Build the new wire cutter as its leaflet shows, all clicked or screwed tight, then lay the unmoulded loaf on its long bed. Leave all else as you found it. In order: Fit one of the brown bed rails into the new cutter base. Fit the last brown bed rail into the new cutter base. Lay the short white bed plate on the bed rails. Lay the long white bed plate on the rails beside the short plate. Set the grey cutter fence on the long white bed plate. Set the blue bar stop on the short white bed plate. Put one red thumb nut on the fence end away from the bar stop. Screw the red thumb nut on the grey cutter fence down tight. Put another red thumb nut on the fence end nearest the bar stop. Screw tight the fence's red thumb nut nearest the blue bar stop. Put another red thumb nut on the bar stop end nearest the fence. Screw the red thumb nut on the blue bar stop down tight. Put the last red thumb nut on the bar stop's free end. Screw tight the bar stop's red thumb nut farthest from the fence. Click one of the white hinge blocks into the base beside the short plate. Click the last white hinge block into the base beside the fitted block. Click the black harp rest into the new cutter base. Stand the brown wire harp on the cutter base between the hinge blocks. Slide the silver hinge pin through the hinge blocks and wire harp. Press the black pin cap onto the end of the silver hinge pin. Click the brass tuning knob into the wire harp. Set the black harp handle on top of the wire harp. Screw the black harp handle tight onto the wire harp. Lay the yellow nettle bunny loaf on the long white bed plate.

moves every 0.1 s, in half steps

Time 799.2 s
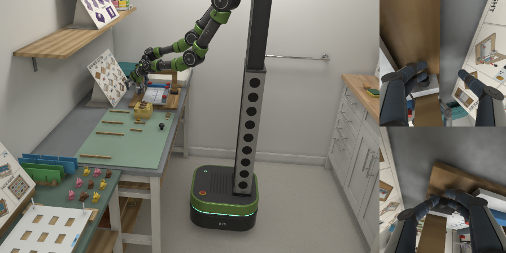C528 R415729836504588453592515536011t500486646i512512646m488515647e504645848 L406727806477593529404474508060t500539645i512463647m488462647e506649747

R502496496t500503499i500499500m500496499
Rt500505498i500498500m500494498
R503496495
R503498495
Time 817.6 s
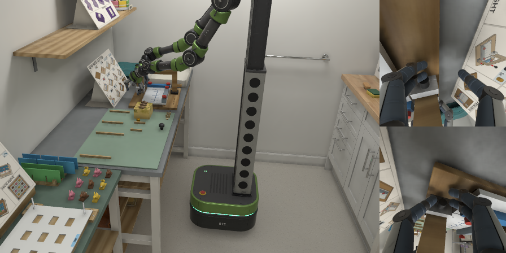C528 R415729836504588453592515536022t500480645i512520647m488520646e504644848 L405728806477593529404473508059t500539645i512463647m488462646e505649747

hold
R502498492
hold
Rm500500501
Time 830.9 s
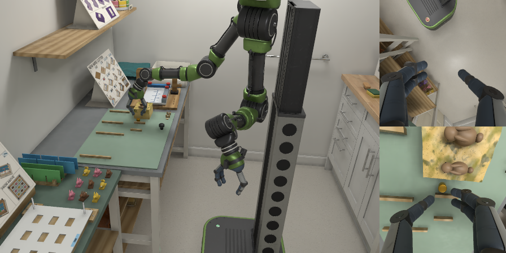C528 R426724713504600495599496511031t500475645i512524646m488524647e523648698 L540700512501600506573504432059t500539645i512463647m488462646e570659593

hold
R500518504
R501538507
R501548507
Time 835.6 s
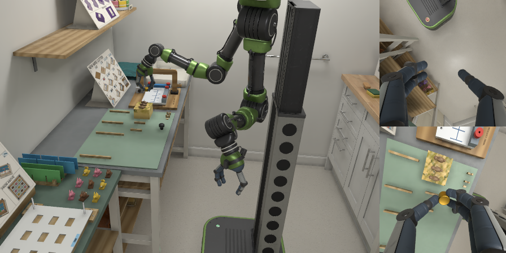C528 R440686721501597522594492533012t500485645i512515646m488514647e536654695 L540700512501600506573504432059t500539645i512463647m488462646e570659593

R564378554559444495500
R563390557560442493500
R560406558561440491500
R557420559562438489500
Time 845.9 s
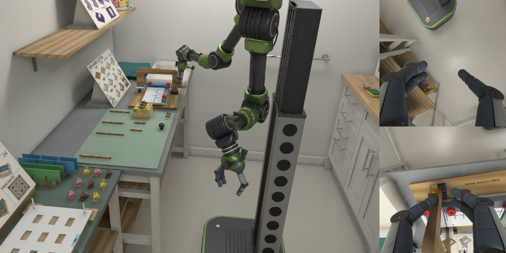C528 R483711815486599505489504401027t500479644i512523647m488523647e540646727 L540700511500600506573504432059t500539645i512463647m488462646e570659593

R502514492
R504500493t500494504
R503490495
R504478497t500496502
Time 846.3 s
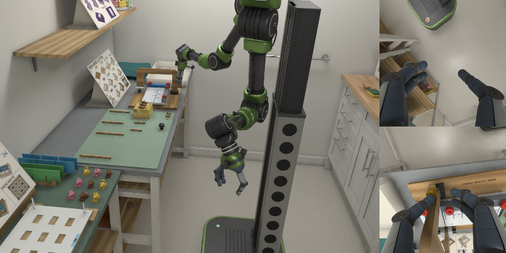C528 R482710813487599503489501401031t500475647i512523647m488523647e540647726 L540700512501600506573504432059t500539645i512463647m488462646e570659593

R503470499
R503470499t500500499
Rt500502498
Rt500503498
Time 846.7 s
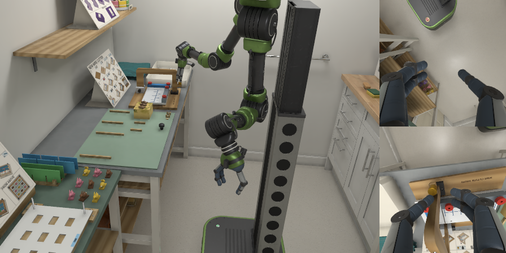C528 R483706814486599502489500401032t500474647i512523647m488523647e540647726 L540699512501600506573504432059t500539645i512463647m488462646e570659593

hold
hold
hold
R503504515497500496500
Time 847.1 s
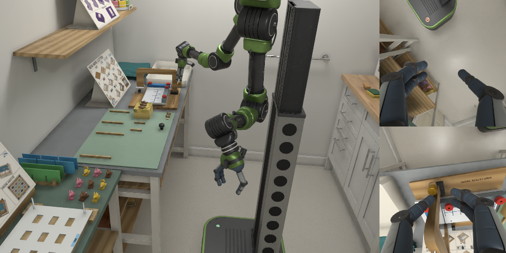C528 R483706814486599501489500401030t500476646i512523647m488523647e540647726 L540699512501600506573504432059t500539645i512463647m488462646e570659593

R503510529494500490500
R503516538493500487500
R503520533493500487500
R502526522
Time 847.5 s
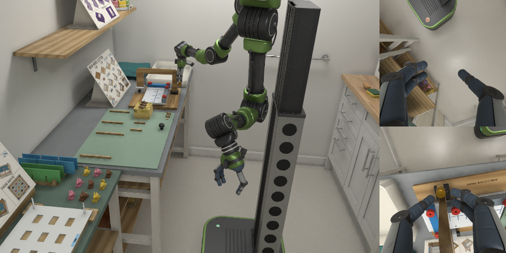C528 R483710820493600497489496401030t500476646i512523647m488523647e536641734 L540699512501600506573504432059t500539645i512463647m488462646e570659593

R503528511
R504526502
R503520499
hold
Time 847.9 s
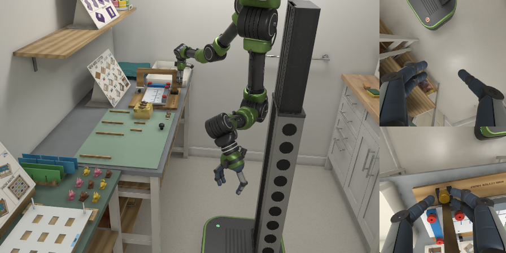C528 R483714821494600497489496401030t500476646i512523647m488523647e534638736 L540699512501600506573504432059t500539645i512463647m488462646e570659593

hold
hold
Rt500505500i500495500m500495500
Rt500512500i500488500m500488500
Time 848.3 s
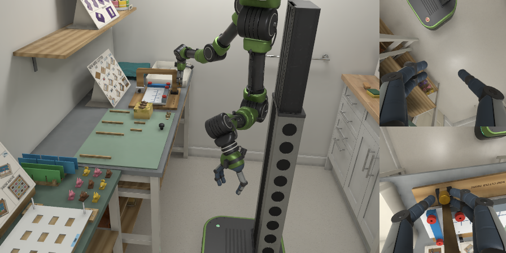C528 R483715821494600497489496401026t500478646i512521647m488521647e534638737 L540699512501600506573504432059t500539645i512463647m488462646e570659593

Rt500503499i500498499m500498499
Rt500503500i500497500m500497500
Rt500502499i500498499m500498499
Rt500504500i500496500m500496500
hold
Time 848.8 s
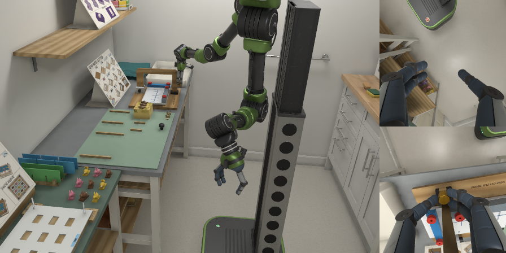C528 R483715821494600497489496401015t500484646i512516647m488516647e534638737 L540699512501600506573504432059t500539645i512463647m488462646e570659593

hold
Rt500502499i500498499m500498499
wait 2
R501496498
R501494498
R501490498
R501490498
hold
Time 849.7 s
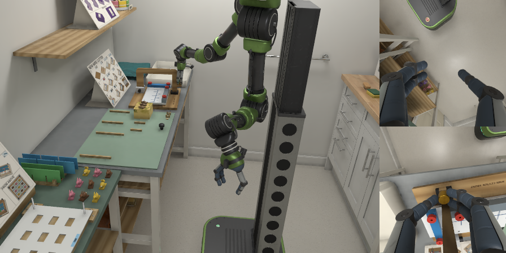C528 R483714821494600497489496401015t500484646i512516647m488516647e534638736 L540699512501600506573504432059t500539645i512463647m488462646e570659593

R504494497
hold
hold
hold
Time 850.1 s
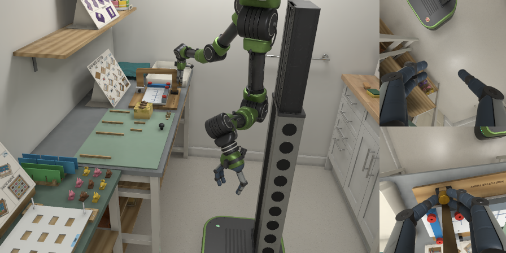C528 R483714821494600497489496401015t500484646i512516647m488516647e534639736 L540699512501600506573504432059t500539645i512463647m488462646e570659593

R502498496
R502500496
R502504496
R501504498
hold
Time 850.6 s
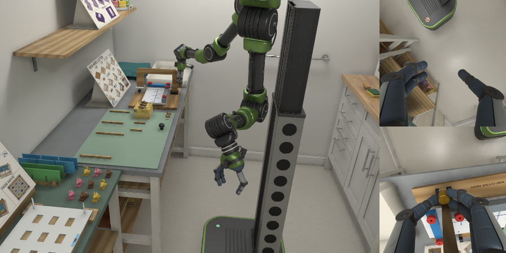C528 R483715820494600497489496401015t500484646i512516647m488516647e534638736 L540699512501600506573504432059t500539645i512463647m488462646e570659593

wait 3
Rt500501500i500499500m500499500
Rt500499500i500501500m500501500
Rt500498500i500502500m500502500
Rt500496500i500504500m500504500
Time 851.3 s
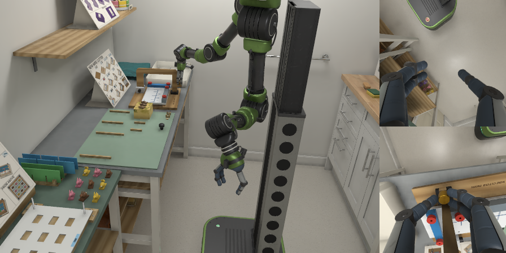C528 R483715821494600497489496401018t500482646i512517647m488517647e534638737 L540699512501600506573504432059t500539645i512463647m488462646e570659593

Rt500495500i500505500m500505500
Rt500494500i500506500m500506500
R504498497
hold
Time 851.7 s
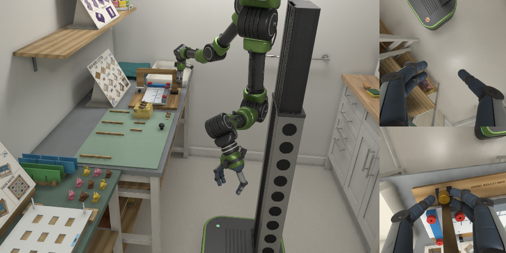C528 R483715821494600497489496401030t500476646i512523647m488523647e534638737 L540699512501600506573504432059t500539645i512463647m488462646e570659593

hold
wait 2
R504480497
R510462498
R529454497
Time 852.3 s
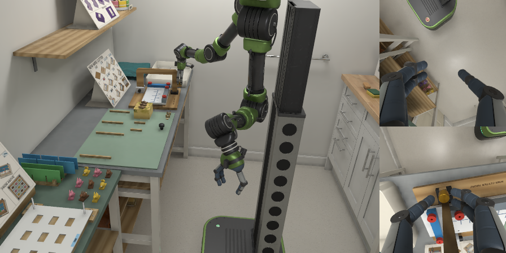C528 R484712821494600497489496401031t500476646i512524647m488524647e535639736 L540699512501600506573504432059t500539645i512463647m488462646e570659593

R545458492500498500500t500496500i500503500m500504500
R539472464500490500500t500495500i500505500m500505500
R519488433501480498500
R498502400499470497500
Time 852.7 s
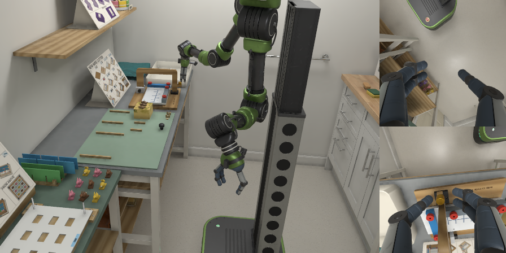C528 R489707816494600497494496400039t500472646i512527647m488528647e541645729 L540699512501600506573504432059t500539645i512463647m488462646e570659593

R483508381499464497500t500499500
R477510371499462497500
R475512370499462497500
R475512370499462497500
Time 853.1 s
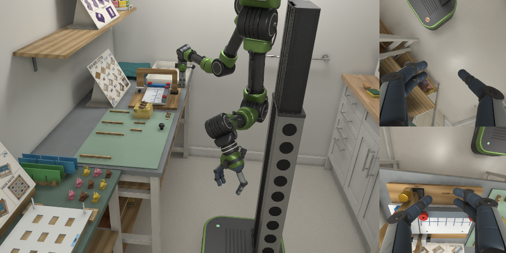C528 R485709796497600496515497401041t500471646i512528647m488528647e546653715 L540699512501600506573503432059t500539645i512463647m488462646e570659593

R475514370498462499500
R475514370498462499500
R475514370498462499500
R475512370497462496500
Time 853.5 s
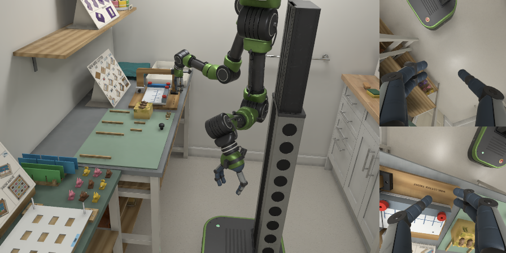C528 R480712774499600495536496407041t500471646i512528647m488528647e552657703 L540699512501600506573504432059t500539645i512463647m488462646e570659593

R475512370497462496500
R475512370498460499500
R475514370498460499500
R475514370498462499500
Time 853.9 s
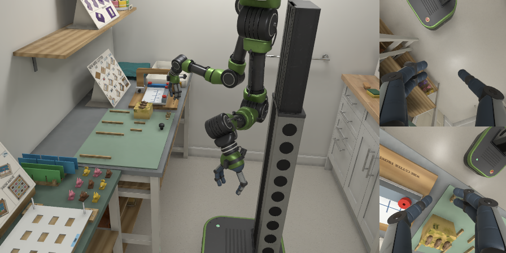C528 R476714752502600495557495418041t500471646i512528647m488528647e558659695 L540700512501600506573504432059t500539645i512463647m488462646e570659593

R475514370498462499500
R475514370498462499500
R475514370497462496500
R475514370497462496500
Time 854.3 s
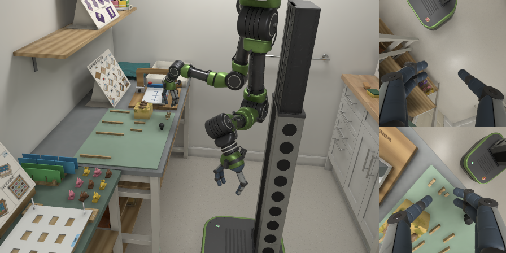C528 R471716730505600495573493432041t500471646i512528647m488528647e562660690 L540700512501600506573504432059t500539645i512463647m488462646e570659593

R475514370496462498500
R475514370498462499500
R476512373498462499500
R478512382498464499500
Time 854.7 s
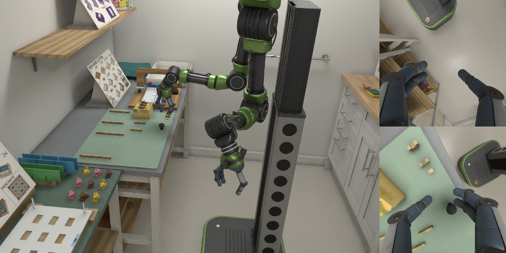C528 R466719708507600496586492450041t500471646i512528647m488528647e562660688 L540700512501600506573504432059t500539645i512463647m488462646e570659593

R481510398498468499500
R487508421498476499500
R490504445498484499500
R496502469
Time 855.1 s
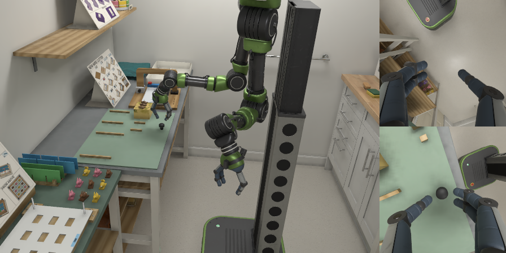C528 R463721694509600497593491464041t500471646i512528647m488528647e560660687 L540700511501600506573504432059t500539645i512463647m488462646e570659593

hold
hold
hold
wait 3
R503500504
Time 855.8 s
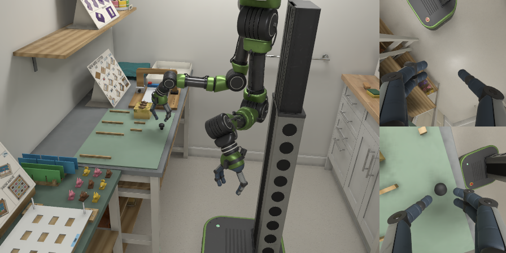C528 R462721692509600497593491466041t500471646i512528647m488528647e560660687 L540700512501600506573504432059t500539645i512463647m488462646e570659593

hold
hold
hold
hold
R499518502
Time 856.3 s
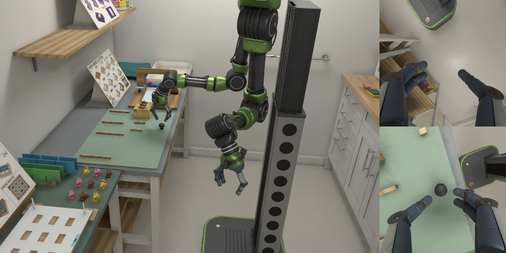C528 R462721692509600497593491466041t500471646i512528647m488528647e560660687 L540700512501600506573504432059t500539645i512463647m488462646e570659593

R499538502500498500500
R499548502
R499546502
R502536501
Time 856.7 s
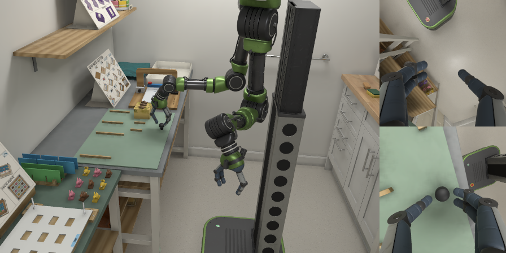C528 R462728693509600497594490466041t500471646i512528647m488528647e559660687 L540700512501600506573504432059t500539645i512463647m488462646e570659593

R502528501
hold
hold
hold
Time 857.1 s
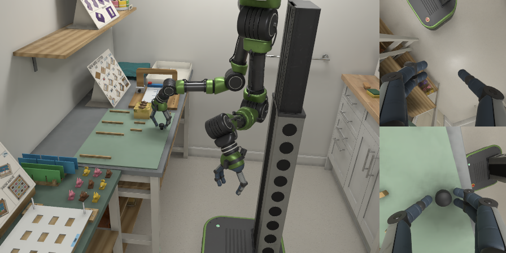C528 R462731693509600497594490466041t500471646i512528647m488528647e559660687 L540700512501600506573504432059t500539645i512463647m488462646e570659593

Rt500505500i500495500m500495500
Ri500494500
Rt500506500m500494500
Rt500506500i500494500m500494500
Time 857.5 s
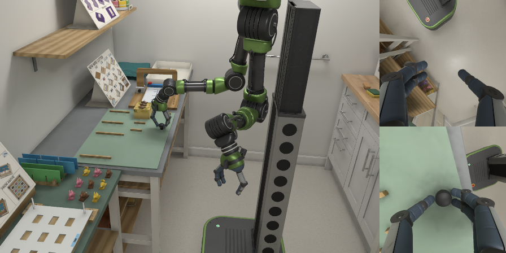C528 R462731693509600497594490466030t500476646i512523647m488523647e559660687 L540700512501600506573504432059t500539645i512463647m488462646e570659593

Rt500506500i500494500m500494500
Rt500506500i500494500m500494500
Rt500502499i500498499m500499499
Rt500506497i500495498m500496498
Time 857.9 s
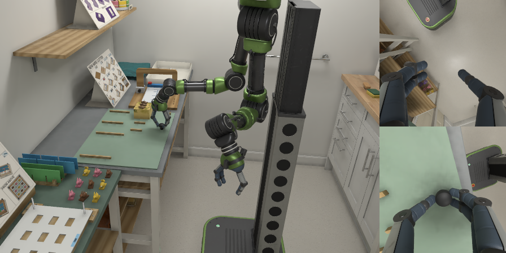C528 R462731693509600497594490466025t500479646i512521647m488520647e559660687 L540700512501600506573504432059t500539645i512463647m488462646e570659593

Rt500511496i500491497m500492497
Rt500514495i500489497m500490497
Ri500489496m500490497
Rm500490497
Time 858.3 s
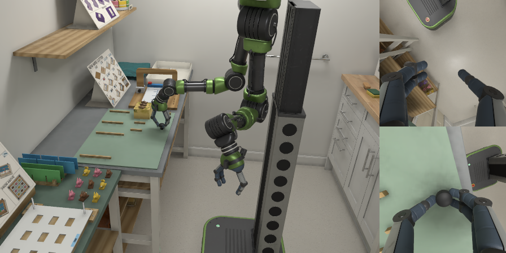C528 R462731693509600497594490466023t500480645i512520647m488520646e559660687 L540700512501600506573504432059t500539645i512463647m488462646e570659593

hold
hold
R502492501
R502484501
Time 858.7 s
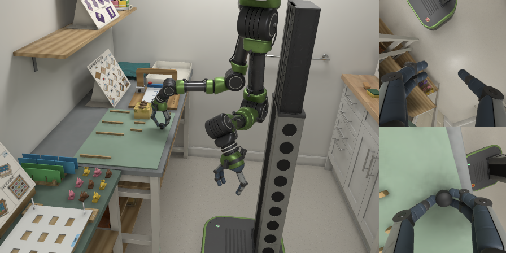C528 R462731693509600497594490466023t500480645i512520647m488520646e559660687 L540700512501600506573504432059t500539645i512463647m488462646e570659593

R502474501
R503470499
R503468499
R503468499
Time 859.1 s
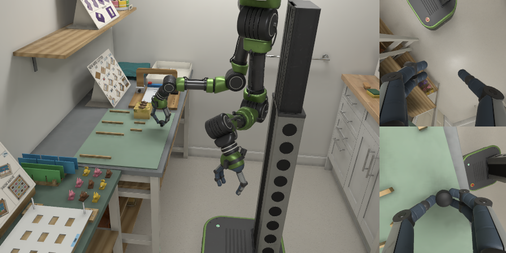C528 R462726693509600497594491466023t500480645i512520647m488520646e559660687 L540700512501600506573504432059t500539645i512463647m488462646e570659593

R502476501
hold
hold
hold
B500499500
